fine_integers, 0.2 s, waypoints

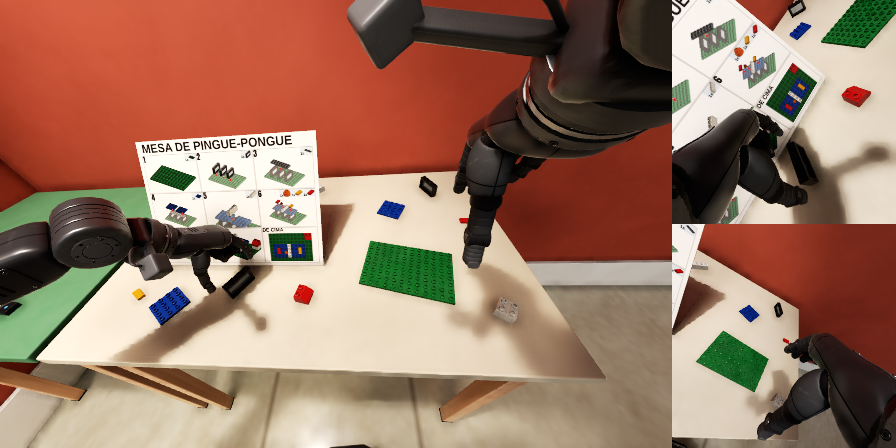R 436 -28 262, 0 0 -100, 100 0 0, 96, tips 15 -12 123, 21 106 124, 4 106 125, -13 107 122, -28 104 102. L 396 367 65, 0 0 -100, -96 26 0, 56, tips 15 1 125, 15 -95 125, 6 -44 74, -10 -40 66, -21 -39 59. Base. Head 20 28. Camera 215 33 433, 67 30 -67, 33 -94 -9
43550,-2785,26175,-22211,-22216,50,9600,1492,-1201,12307,2112,10563,12425,393,10631,12533,-1256,10666,12164,-2816,10434,10224,39578,36744,6499,19041,-24957,68,5578,1516,146,12472,1514,-9513,12548,619,-4351,7439,-959,-4012,6637,-2148,-3900,5939,0,0,0,3496,4877

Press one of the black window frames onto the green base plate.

43584,-2795,26169,-22211,-22216,29,9600,1492,-1200,12307,2112,10562,12425,393,10631,12533,-1256,10666,12164,-2816,10434,10224,39661,36744,5784,18923,-25029,72,5520,1522,185,12520,1519,-9545,12542,618,-4297,7394,-960,-4016,6655,-2050,-3904,5969,0,0,0,3506,4877
